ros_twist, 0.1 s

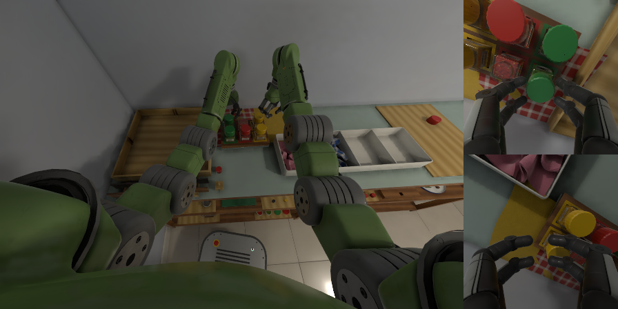R 700 -90 135, 1 0 -100, -68 73 0, 21, tips 18 -18 131, 18 18 131, -18 18 130, -18 -18 130. L 667 114 114, 0 0 -100, -55 84 0, 46, tips 18 31 146, 18 -31 146, -18 -31 146, -18 31 146. Base. Head 9 57. Camera 105 11 662, 53 8 -84, 15 -99 0

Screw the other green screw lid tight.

right_twist: {linear: {x: 0.000, y: 0.000, z: 0.000}, angular: {x: 0.00, y: 0.00, z: 0.00}}
right_gripper: {position: 0.021}
right_thumb: {thumb_x: 0.000, thumb_y: 0.000, thumb_z: 0.000}
right_index: {index_x: 0.000, index_y: 0.000, index_z: 0.000}
right_middle: {middle_x: 0.000, middle_y: 0.000, middle_z: 0.000}
right_ring: {ring_x: 0.000, ring_y: 0.000, ring_z: 0.000}
left_twist: {linear: {x: 0.005, y: -0.007, z: -0.018}, angular: {x: -0.01, y: 0.00, z: 2.15}}
left_gripper: {position: 0.046}
left_thumb: {thumb_x: 0.000, thumb_y: 0.000, thumb_z: 0.000}
left_index: {index_x: 0.000, index_y: 0.000, index_z: 0.000}
left_middle: {middle_x: 0.000, middle_y: 0.000, middle_z: 0.000}
left_ring: {ring_x: 0.000, ring_y: 0.000, ring_z: 0.000}
cmd_vel: {linear: {x: 0.000, y: 0.000}, angular: {z: 0.00}}
head: {pan: 0.00, tilt: 0.00}
